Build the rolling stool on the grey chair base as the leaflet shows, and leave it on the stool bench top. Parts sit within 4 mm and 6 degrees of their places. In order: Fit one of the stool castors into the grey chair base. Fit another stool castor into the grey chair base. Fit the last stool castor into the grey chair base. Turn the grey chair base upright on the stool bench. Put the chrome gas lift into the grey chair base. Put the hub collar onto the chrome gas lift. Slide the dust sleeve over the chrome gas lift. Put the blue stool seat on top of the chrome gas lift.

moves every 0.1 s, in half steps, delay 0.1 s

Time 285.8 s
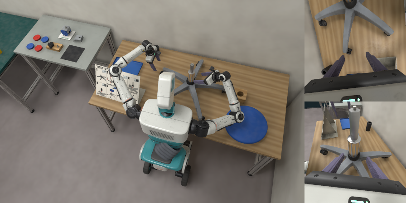C560 R551890521441566546567509573090e610892435 L469884555520598507465514407086e400825499

R511498506496518525500 L454454514511508516500
R509498507496518525500 L450462515511508516500
R510498509496516525500 L442474514509508517500
R512496510496516525500 L434482517509508517500
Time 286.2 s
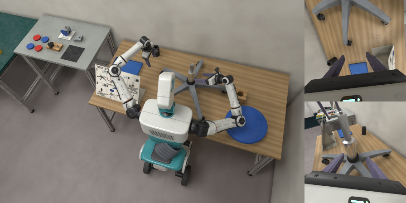C560 R553889523436556553573525564090e612895428 L458873558509599514457516411086e400820496

R512498508496518525500 L430488518511508516500
R510496509496518525500 L430490518511508516500
R510496509496518525500 L432490518511508514500e472512491
R510496509496518525500 L432492516511508514500
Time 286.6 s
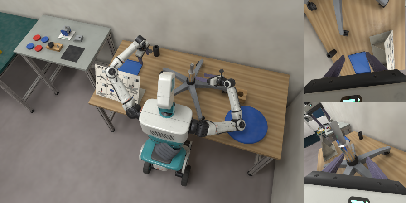C560 R555888525433543561574543551090e612900421 L441869563497597522449518416086e393821493

R512496508496516525500 L427492514511508516500
R513496506496516523500 L428488516511508518500
R513498508496518525500 L428488516509508517500
R512498508496518525500 L430492516509508517500
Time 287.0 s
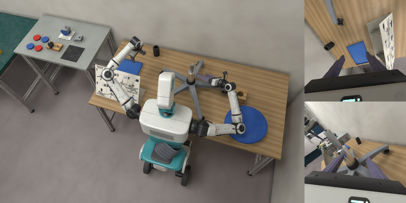C560 R557888526434534567571556541090e611902417 L428867566488595530442518420086e388823490

R514498508496518525500 L430492518511508516500e470524491
R514498508496516525500 L432490518511508516500
R514498510496516525500 L430490518511508516500
R515496508496518525500 L430490518511508516500
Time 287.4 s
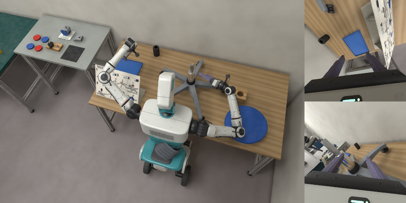C560 R560887528438524575564571530090e610906412 L412865570479590538435516426086e381827487

R515496506496518525500 L430490518511506516500e470530491
R514498508496518525500 L432490518511506516500
R514498508496516523500 L430492516509508517500
R515498506496516523500 L427490514511508516500e469538487
